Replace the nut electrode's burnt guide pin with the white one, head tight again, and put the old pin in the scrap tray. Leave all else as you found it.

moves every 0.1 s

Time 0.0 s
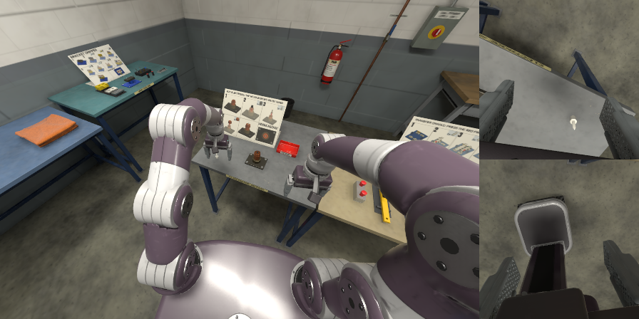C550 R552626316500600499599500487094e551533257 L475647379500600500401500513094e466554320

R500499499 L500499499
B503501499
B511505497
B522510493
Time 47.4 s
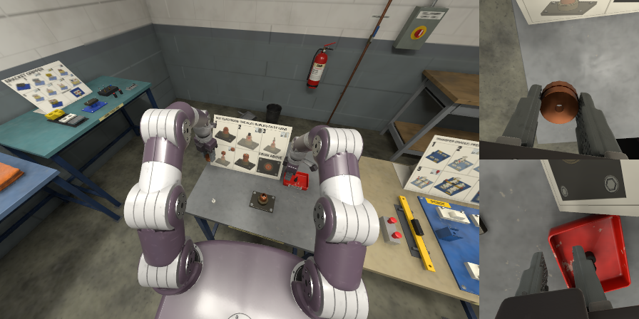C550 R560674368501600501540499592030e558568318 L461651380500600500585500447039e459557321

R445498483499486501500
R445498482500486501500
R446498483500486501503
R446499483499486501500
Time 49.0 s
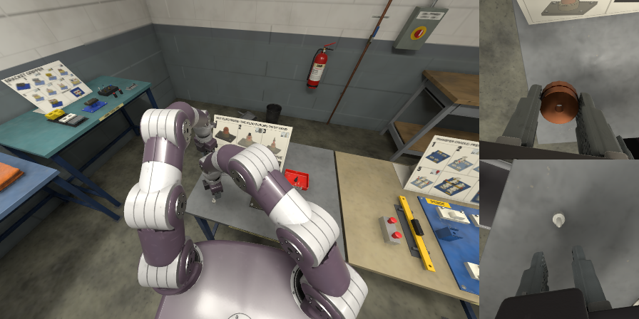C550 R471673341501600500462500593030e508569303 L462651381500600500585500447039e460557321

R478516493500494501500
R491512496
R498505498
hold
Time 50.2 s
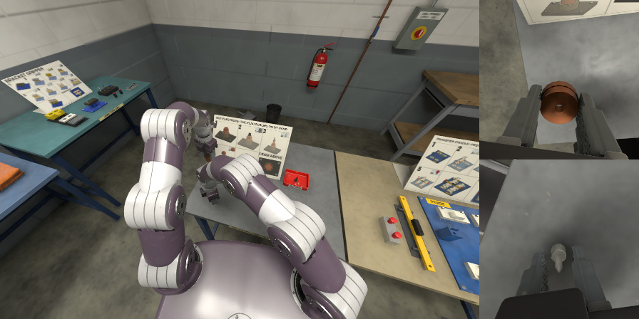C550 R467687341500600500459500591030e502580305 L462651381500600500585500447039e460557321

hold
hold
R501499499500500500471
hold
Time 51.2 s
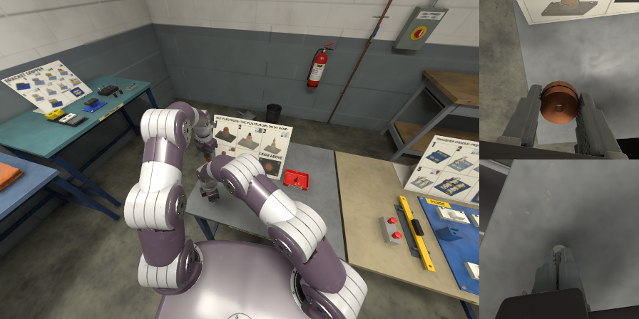C550 R468684341499600500459500591007e502580305 L462651381500600500585500447039e460557321

R517472499500504500500
R532475498500508500500
R543479499500511500500
R549482499500512500500
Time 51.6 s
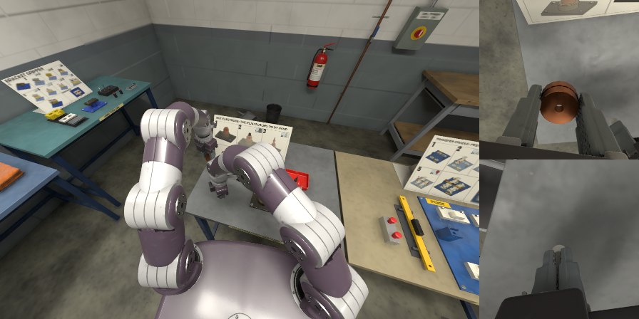C550 R481675341499600501470499595007e511568303 L462651381500600500585500447039e460557321

R551484499500512499500
R551484499499512499500
R551484499499512499500
R551485498500512499500
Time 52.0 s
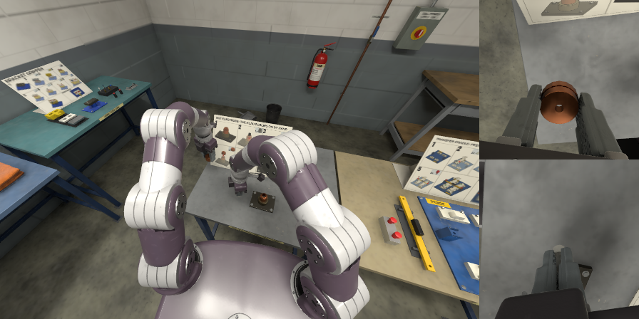C550 R502669341498600500487499599007e523559302 L462651381500600500585500447039e460557321

R551485499500512499500
R551485499500512499500
R549488499500512499500
R544494499500512499500e522490501 Le500502501
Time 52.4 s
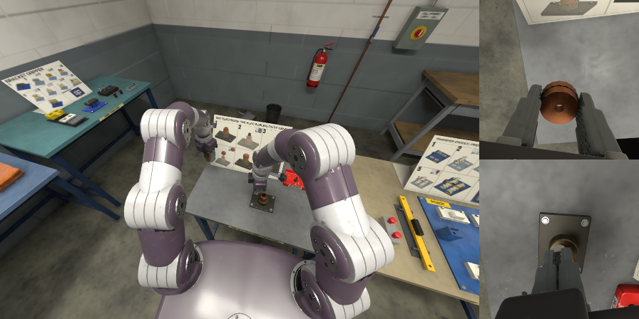C550 R522663341498600501505499600007e535552299 L461651381500600500585500447039e460557321

R532504499499508499500
R519512499499504499500
R509511499
hold
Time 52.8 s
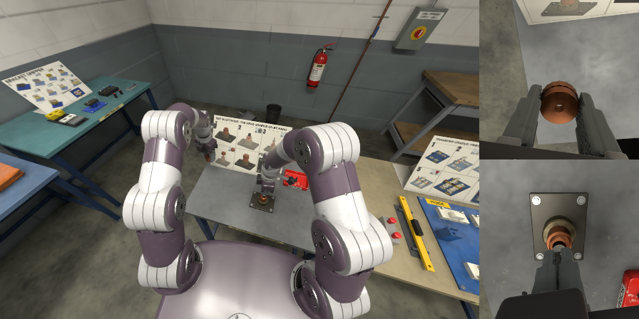C550 R529668341499600500511500599007e539553302 L461651381500600500585500447039e460558320

hold
hold
R500500499
R500503500
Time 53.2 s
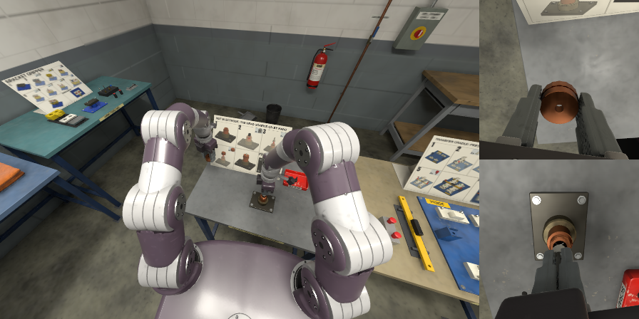C550 R529668341499600500511500599007e539553302 L461651381500600500585500447039e460558321

R501505500
R501505499
R500504499501500500500
R500504499
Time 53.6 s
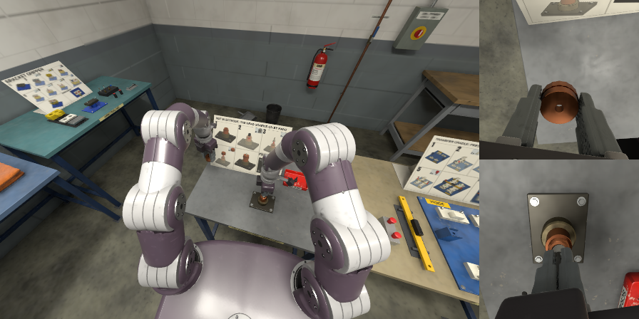C550 R529670342499600500511500599007e539555303 L461651381500600500585500447039e460558321

R500504498
R500505499
R501505499
R501504499
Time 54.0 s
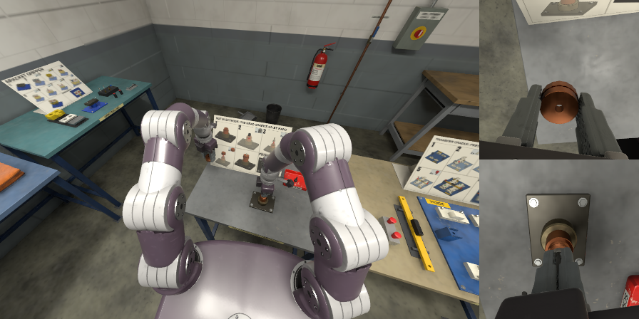C550 R529673341499600501511499599007e539556304 L461651381500600500585500447039e460558321

R500504499
R500505499
hold
R500501499
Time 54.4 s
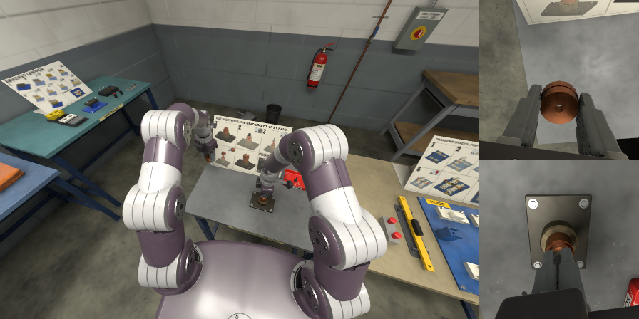C550 R529675341500600500511500599007e538557306 L461651381500600500585500447039e460558321

hold
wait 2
R501499499500500500520 L511500493500503500500
R501497499 L523502486500505500500
R501488499 L535503479500507501500
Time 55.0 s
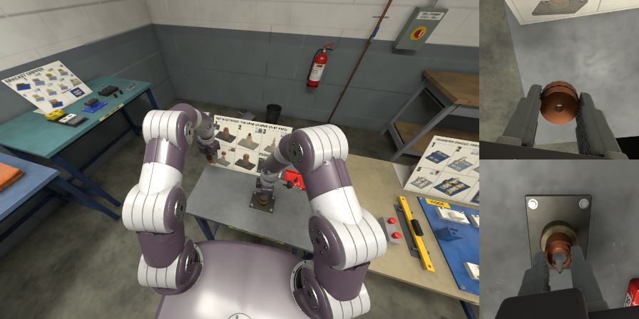C550 R529674341500600500511500599027e539557305 L466652378500600500583500444039e462557319

R502478498500501500503 L543504474500509500500
R507474494500503500500 L547505472500510500500
R514476490500505500510 L547505472500510499500
R526487484500510500500 L547506471500511499500
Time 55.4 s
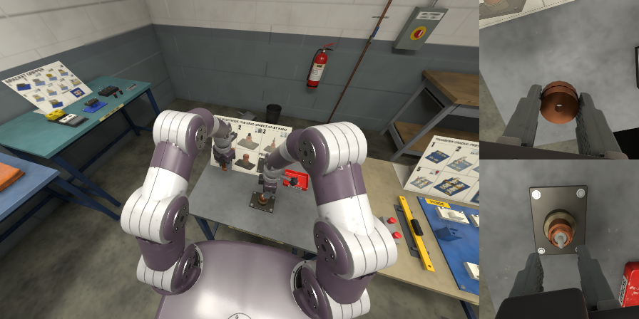C550 R532665340500600501514499599040e541551299 L485655368499600501575501433039e471555314

R537499478499515500509 L548506472500511499500
R542505475499517500500 L548506472499510500500
R543506474500517500510 L548505472499510500500
R543506474500517499500 L547506472500511499500
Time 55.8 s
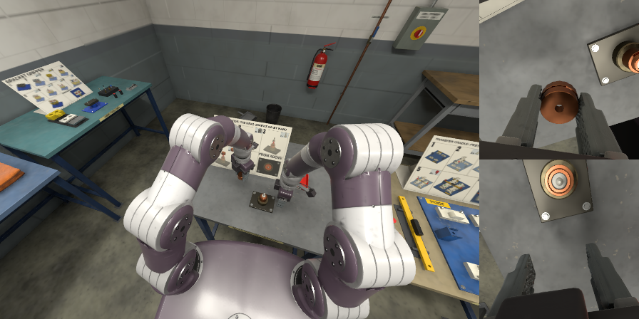C550 R548666331499600501536500593059e550548295 L504658357499600500563501423039e480555309

R543506473499517499500 L547506472500511499500
R542505474499517499500 L546506472500510499500
R542505474499517499500 L543507474500509499500
R540506475499516499500 L532511481499507499500
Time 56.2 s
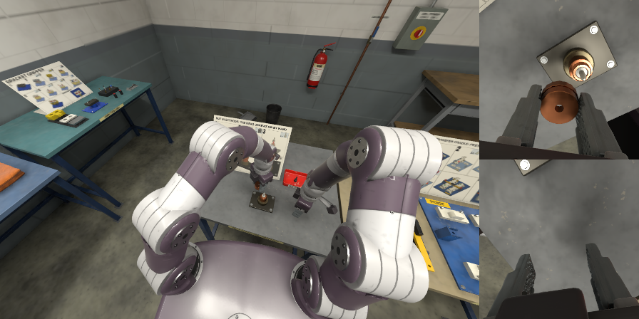C550 R565668320499600500558500581059e559547292 L523661346499600501551501414039e490557305

R537505477499514499505 L520514488499505499500
R529504482500511498500 L508511494
R520502487500508498496
R510501492500505499500
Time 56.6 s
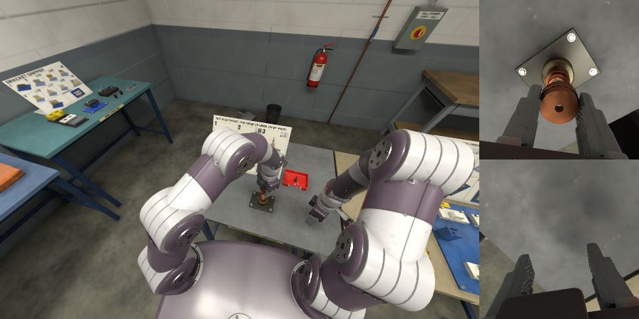C550 R578670313499600500571500571060e567548289 L529665343500600500547500412039e494560305

L499498499
hold
hold
hold
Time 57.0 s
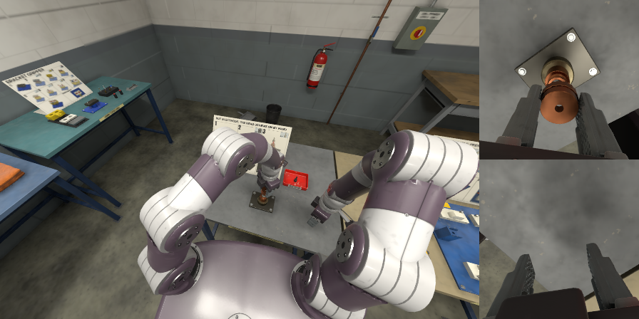C550 R579670312499600500572500569060e568548289 L529665343500600500548500412039e494560305

hold
hold
hold
R498499500 L497499500
R497499500 L496499500
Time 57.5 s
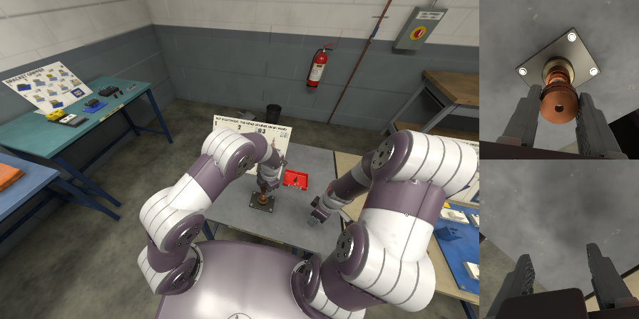C550 R579670313499600500572500569060e568548289 L529665343500600500548500412039e494560306

L497499499
hold
hold
L499506499
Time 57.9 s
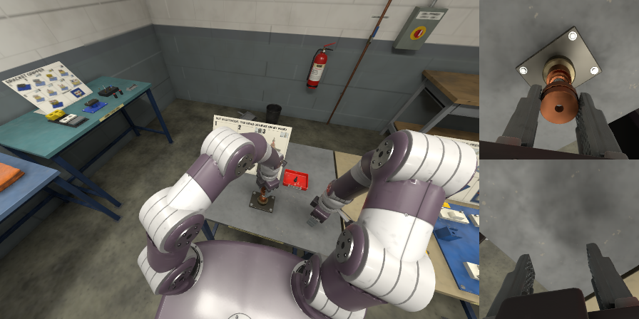C550 R579670313500600500572500569060e568548289 L528666343500600500548500412039e494560305

L498513499500499500500
R499499499 L498516500
L499514500
L499511499
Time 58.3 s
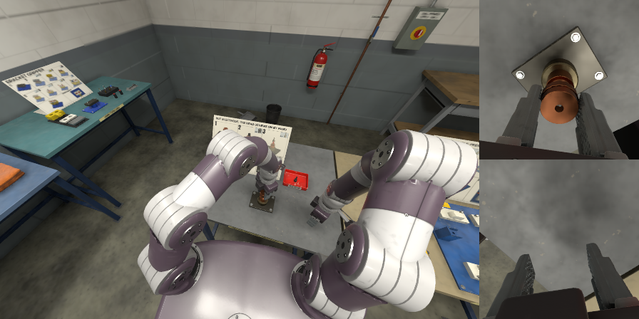C550 R579670313500600500572500569060e567548289 L528673343500600500548500412039e496563308

L499508499
L499506499
L499504499501504500500
L499502499501522500500
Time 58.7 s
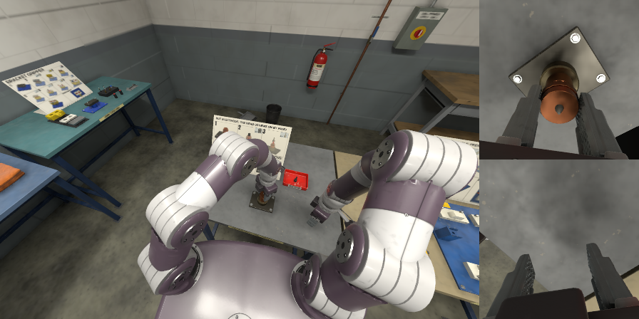C550 R579670313500600500572500569060e567548289 L528675343500600500543500410039e497565309

L499500499500543500500
L499500499500553500500
L499500499501555500500
L499500499501555500500
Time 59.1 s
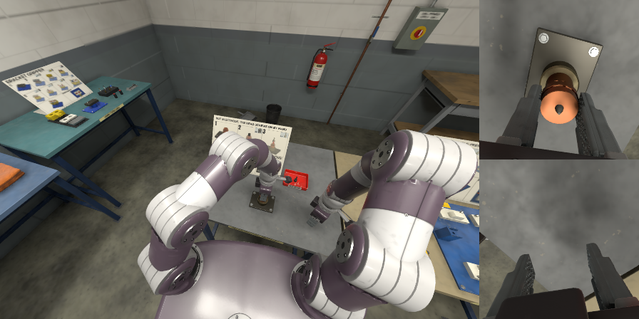C550 R579670313500600500572500569060e568548289 L528675343500600500469500405039e497565308

L499500499500555500500
L499500498500556500500
L499500498500556500500
L499500498500555500500
